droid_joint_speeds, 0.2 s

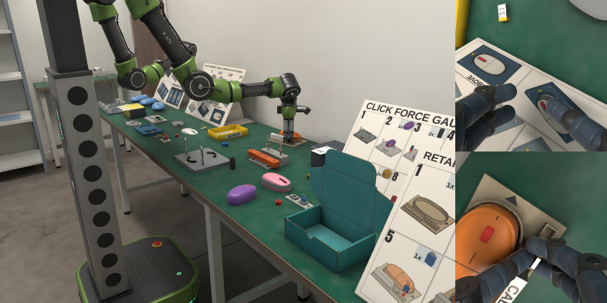R joints 15 21 68 37 -73 111, 626 -299 30, 0 0 -100, -66 -75 0, 0, tips 0 -7 145, 12 4 146, -12 8 147. L joints 14 9 104 -12 -112 -94, 508 282 132, 13 -46 -88, -23 85 -48, 28, tips 0 23 145, 12 -22 146, -12 -22 146. Torso joints 687. Base. Camera -295 -1385 505, 47 81 -35, 85 -52 -5

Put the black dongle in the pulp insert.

[0.01, -0.04, 0.25, -0.03, -0.18, 0.12, 0.98, 0.000, -0.008, 0.001, 0.000, 0.014, 0.000, 0.000, 0.012, 0.002, 0.01, -0.01, 0.01, 0.00, 0.00, 0.00, 0.78, 0.000, 0.000, 0.000, 0.000, 0.000, 0.000, 0.000, 0.000, 0.000, 0.000, 0.000, 0.000, 0.00]
